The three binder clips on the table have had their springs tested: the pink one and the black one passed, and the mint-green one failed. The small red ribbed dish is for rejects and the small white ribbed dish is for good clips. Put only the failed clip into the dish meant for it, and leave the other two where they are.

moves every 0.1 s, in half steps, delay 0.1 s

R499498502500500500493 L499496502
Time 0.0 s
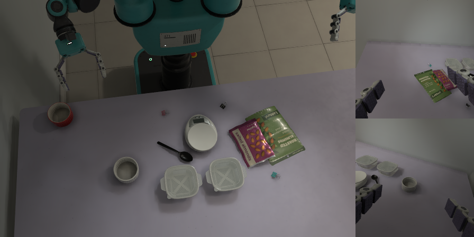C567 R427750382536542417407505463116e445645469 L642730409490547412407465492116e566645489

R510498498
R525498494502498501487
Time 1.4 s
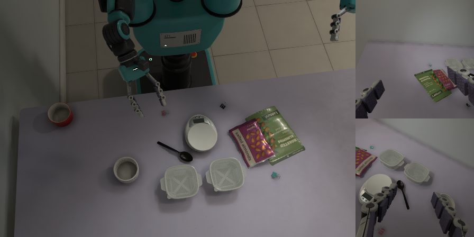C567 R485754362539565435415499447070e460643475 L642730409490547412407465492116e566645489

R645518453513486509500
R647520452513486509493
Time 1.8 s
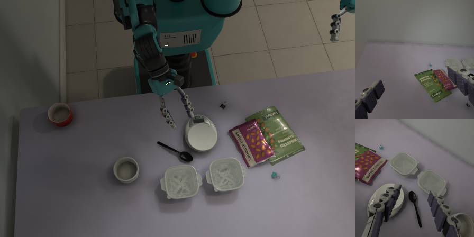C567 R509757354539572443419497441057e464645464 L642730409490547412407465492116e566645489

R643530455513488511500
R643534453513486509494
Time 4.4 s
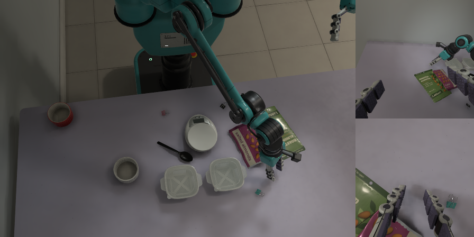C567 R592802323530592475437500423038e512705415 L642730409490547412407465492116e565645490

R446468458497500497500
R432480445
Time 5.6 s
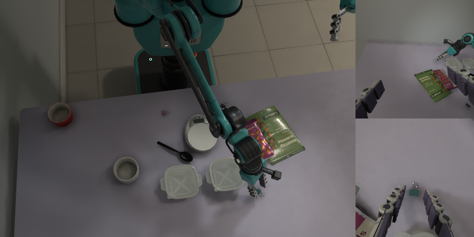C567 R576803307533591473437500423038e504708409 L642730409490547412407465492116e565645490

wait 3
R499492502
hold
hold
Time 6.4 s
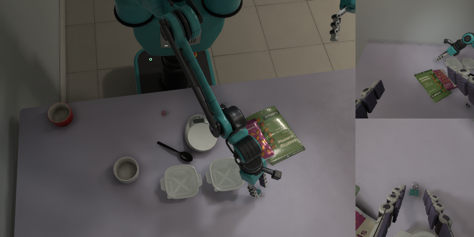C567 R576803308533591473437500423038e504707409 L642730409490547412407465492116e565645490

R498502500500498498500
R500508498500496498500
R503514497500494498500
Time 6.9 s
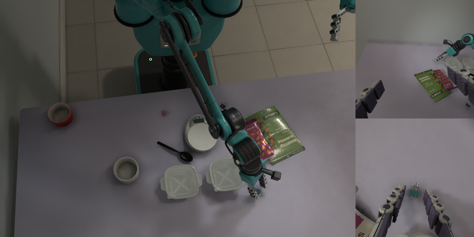C567 R577805307534590474439500421038e504709408 L642730409490547412407465492116e565645490

R503512497
R501508498
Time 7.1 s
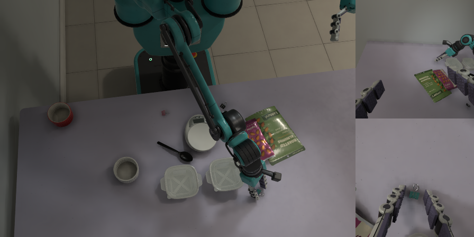C567 R577806307534591475440500420038e504711408 L642730409490547412407465492116e565645490

hold
R500500500
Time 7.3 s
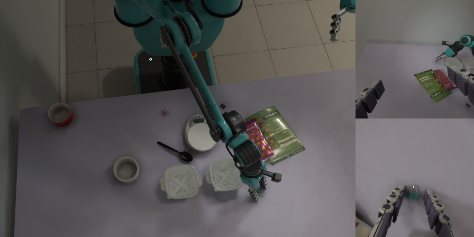C567 R577807306534591475440500420038e504713408 L642730409490547412407465492116e565645490

hold
R498498500498500499462
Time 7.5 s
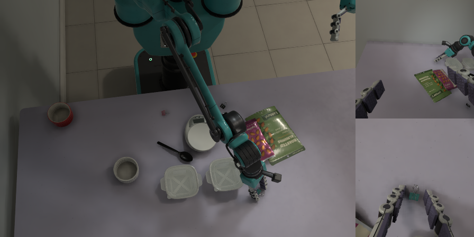C567 R578808306534591475440500420038e505713407 L642730409490547412407465492116e565645490

hold
hold
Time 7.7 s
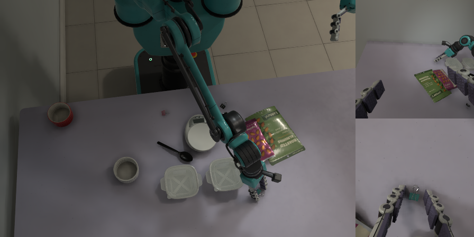C567 R578808306534590474440500420038e505713407 L642730409490547412407465492116e565645490

R498498500500500500500
hold
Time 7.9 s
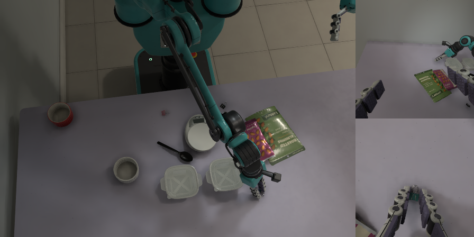C567 R578808306534590474440500420018e504713408 L642730409490547412407465492116e565645490

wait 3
R499488502
R499476502
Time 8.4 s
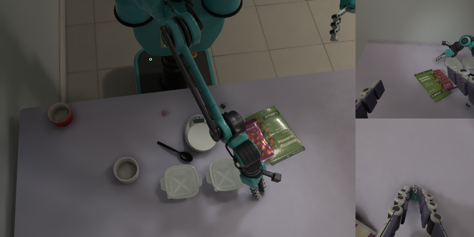C567 R578808306534590474440500420018e505713408 L642730409490547412407465492116e565645489

R497456503
R495440503
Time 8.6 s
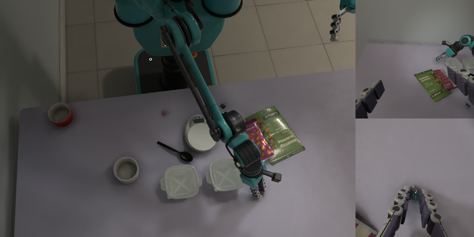C567 R578807306534590474440500420018e504712408 L642730409490547412407465492116e565645490

R493432504
R491430504
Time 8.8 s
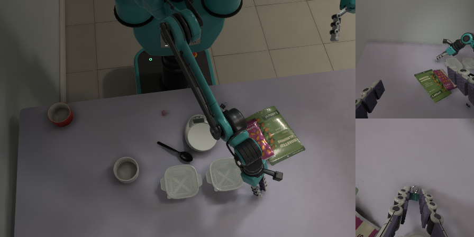C567 R577802306534590474440500420018e504709408 L642730409490547412407465492116e565645490

R488438503
R488452503
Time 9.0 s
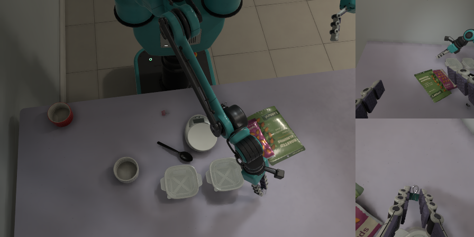C567 R577797307534590474440500420018e503705409 L642730409489547412407465492116e565645490

R491470504
R495484503
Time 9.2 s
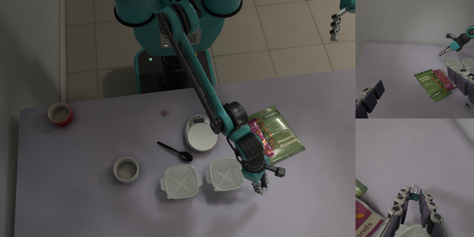C567 R576792307534590474440500420018e502702410 L642730409490547412407465492116e565645490

hold
hold
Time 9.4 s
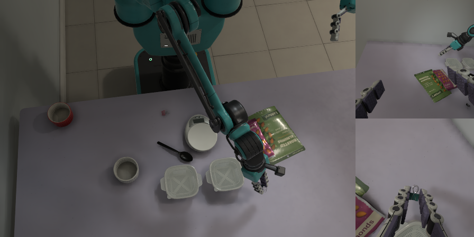C567 R576791307534590474440500420018e502701410 L642730409490547412407465492116e565645490

hold
R481492507500502500500
R463488516500504500500
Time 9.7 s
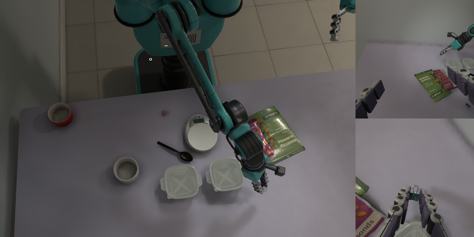C567 R576791307534590474440500420018e502700410 L642730409490547412407465492116e565645490

R435482527502508500500
R412478537502510501500
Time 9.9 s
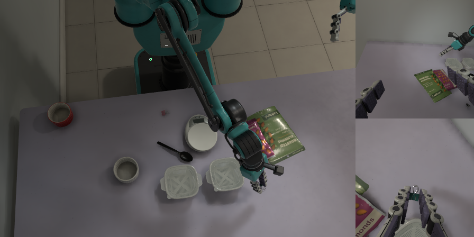C567 R573790308534590474439500421018e501698411 L642730409489547412407465492116e565645490

R388476547502514501500
R371476553503516503500
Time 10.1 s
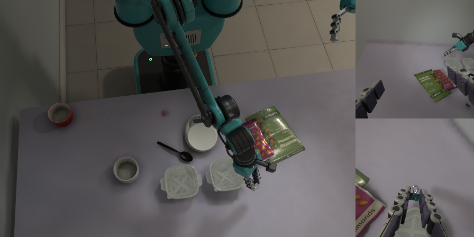C567 R567789310534590473437500423018e498691413 L642730409489547412407465492116e565645489

R360478558505518503500
R357482561505518503500
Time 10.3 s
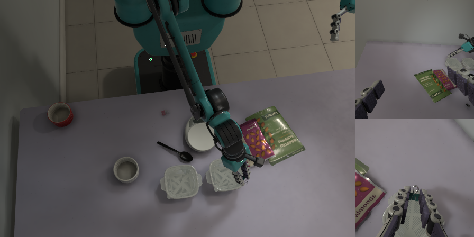C567 R560787313532590472434500425018e494683416 L642730409489547412407465492116e565645489

R357484561505518503500
R356486559505518503500
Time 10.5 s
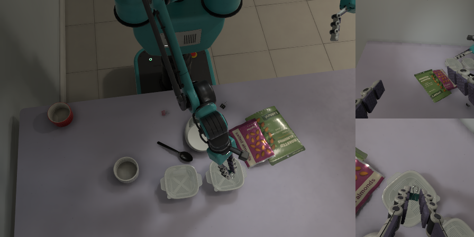C567 R545786320530591471429501429018e488676419 L642730409489547412407465492116e566645489

R356486559505518503500
R356488559502518501500
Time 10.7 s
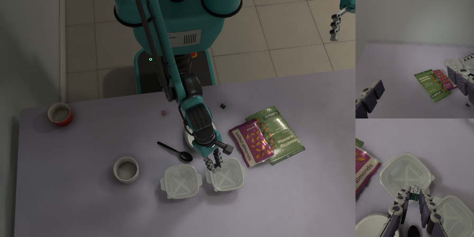C567 R533785325528591470426501433018e483670423 L642730409489547412407465492116e566645489

R355490562502518501500
R355490562503518503500
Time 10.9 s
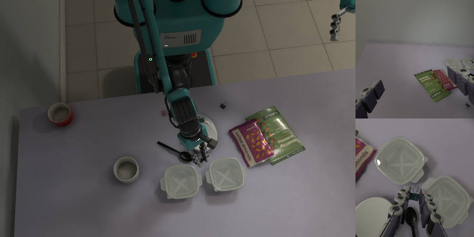C567 R524784328527592470423501436018e478665426 L642730409489547412407465492116e566645489

R354492560505518503500
R356494559505518503500
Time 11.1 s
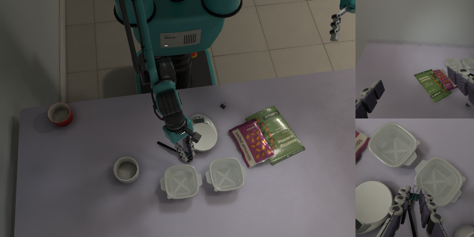C567 R509783335525592469419501441018e474661430 L642730409489547412407465492116e566645489

R356494559503520503500
R354496560503520503500
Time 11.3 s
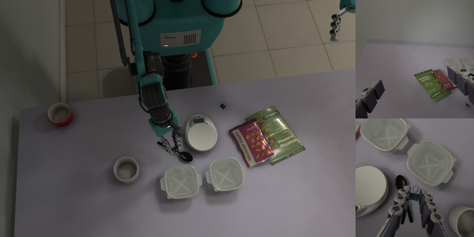C567 R497783339523592469416502445018e469658433 L642730409489547412407465492116e566645489

R354496560503518503500
R354498560505518503500
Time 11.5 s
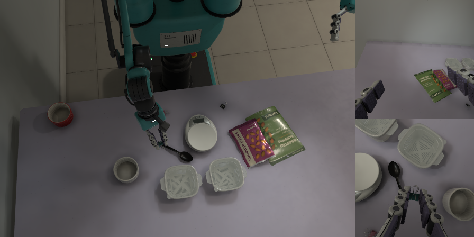C567 R485783344520593468413502450018e465656436 L642730409489547412407465492116e566645489

R354498560505518503500
R354498560502520501500
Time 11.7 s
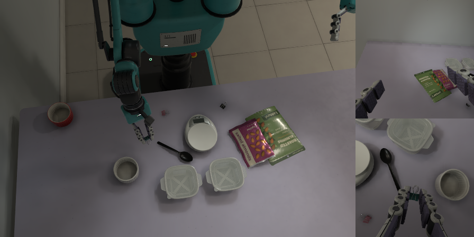C567 R473783349518593468411502455018e460654439 L642730409489547412407465492116e566645489

R354500560502520501500
R354502560503518503500
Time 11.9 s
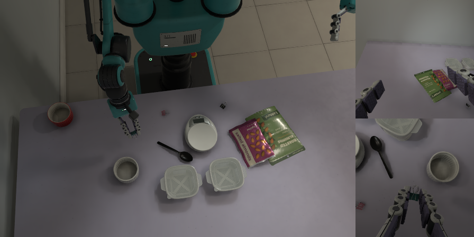C567 R461783354516593468409502460018e456653442 L642730409489547412407465492116e566645489

R354504560503518503500
R356504559503518503500
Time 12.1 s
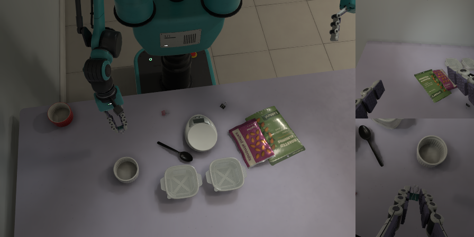C567 R449783359514593467406502465018e452652444 L642730409489547412407465492116e566645489

R356504559505520503500
R354506560505520503500
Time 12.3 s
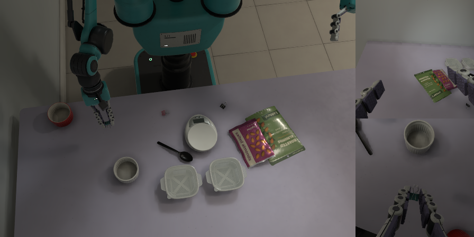C567 R437783364512594467405502469018e449651446 L642730409489547412407465492116e566645489

R354510560505518503500
R356512559503518503500
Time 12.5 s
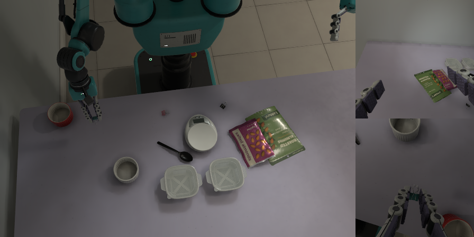C567 R425784369510594468403502475018e445651448 L642730409489547412407465492116e566645489

R363514555503518503500
R375514551503516503500
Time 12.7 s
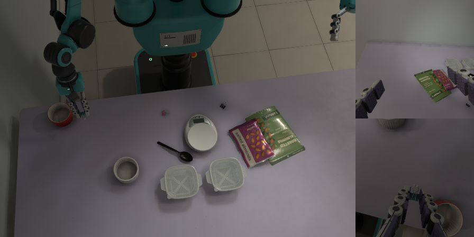C567 R413785374508594468402502480018e440652449 L642730409489547412407465492116e566645489

R393516544503514503500
R414516536503512503500
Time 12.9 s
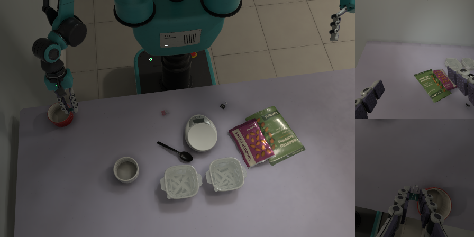C567 R403786379506595468401501485018e436653449 L642730409489547412407465492116e566645489

R437514526
R455512520502506501500
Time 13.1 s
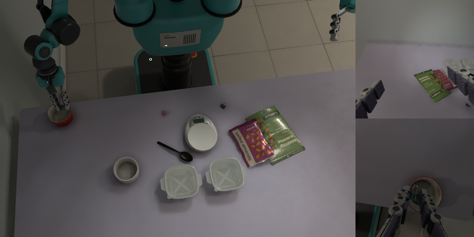C567 R395788382504595468401501488018e432654449 L642730409489547412407465492116e566645489

R474506511
R487502505
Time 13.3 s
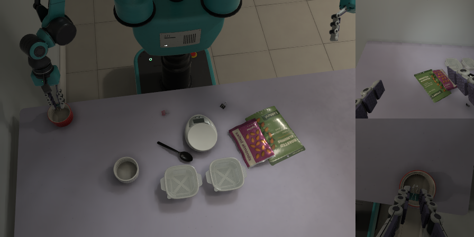C567 R390789384503595469401500490018e430655449 L642730409489547412407465492116e566645489

hold
hold
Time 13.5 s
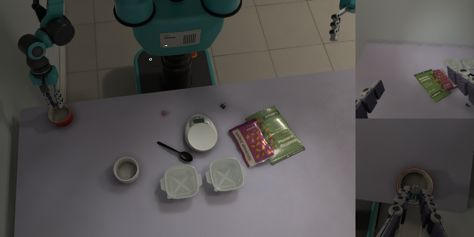C567 R389790384503595469400500491018e429656449 L642730409490547412407465492116e566645489

hold
R501510498498500500500
R502524493
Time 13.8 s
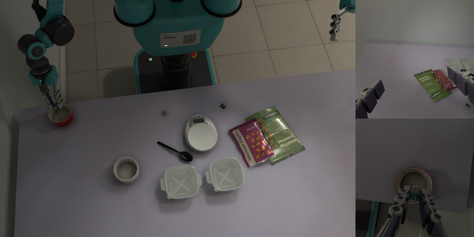C567 R389790384503595469400500491018e429656449 L642730409490547412407465492116e566645489

R503542489
R502550485
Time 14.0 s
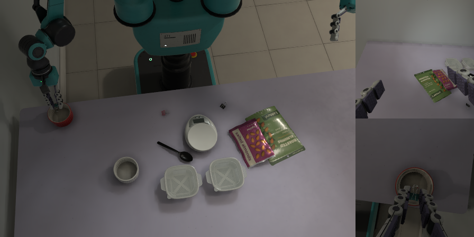C567 R389792384503595469400500491018e428657447 L642730409490547412407465492116e566645489

R500552485
R500546485
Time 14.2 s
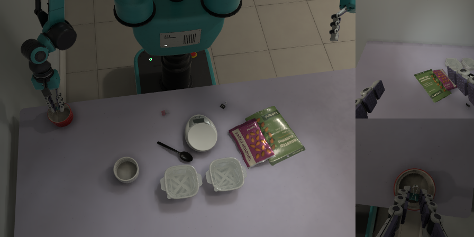C567 R389795383503595468400500491018e425660444 L642730409490547412407465492116e566645489

R501536489
R502528491
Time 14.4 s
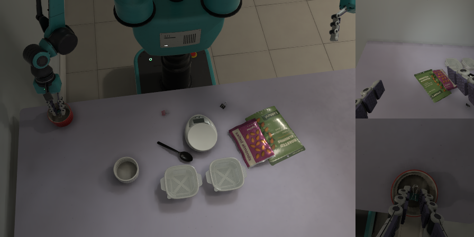C567 R389801381503595468400500491018e423663440 L642730409490547412407465492116e566645489

R501518496
R501510498
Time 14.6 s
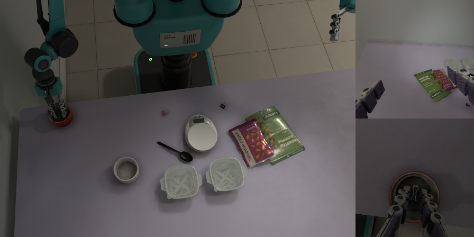C567 R389803380503595469400500491018e421665438 L642730409490547412407465492116e566645489

R500504500
hold
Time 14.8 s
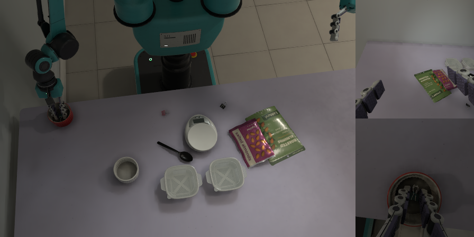C567 R389805380503595469400500491018e421666437 L642730409490547412407465492116e566645489

hold
R500500500500500500515
R500500500500500500507
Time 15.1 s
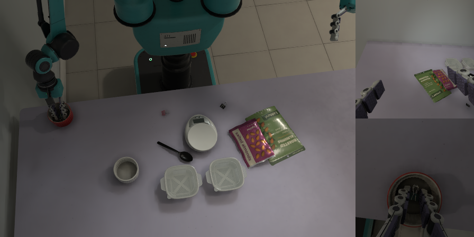C567 R389805380503595468400500491018e420666437 L642730409490547412407465492116e566645489

hold
hold
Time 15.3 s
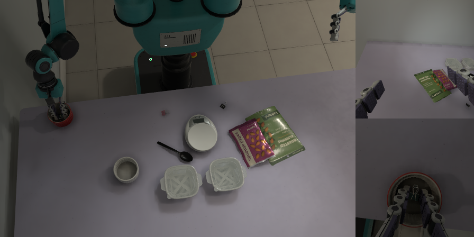C567 R390805379503595468400500491028e420666437 L642730409490547412407465492116e566645489

R499494502
R500488506
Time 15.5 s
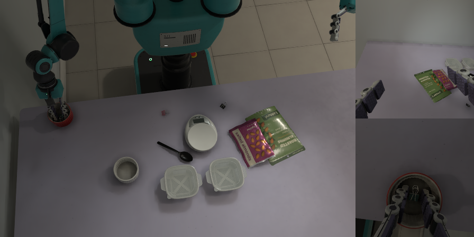C567 R389805379503595469400500491025e420667437 L642730409490547412407465492116e566645489

R500478508
R500460515
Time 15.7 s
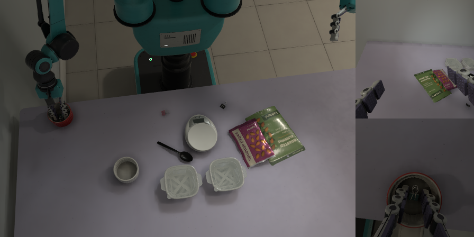C567 R389805379503595469400500491025e420666437 L642730409490547412407465492116e566645489

R499440519
R497420528
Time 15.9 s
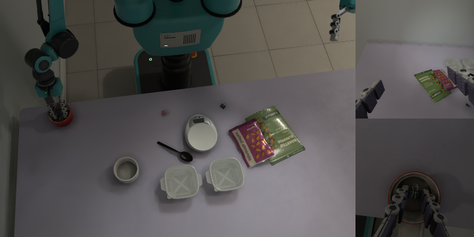C567 R389803380503595469400500491025e422664439 L642730409490547412407465492116e566645489

R498404533500502500520
R497394536
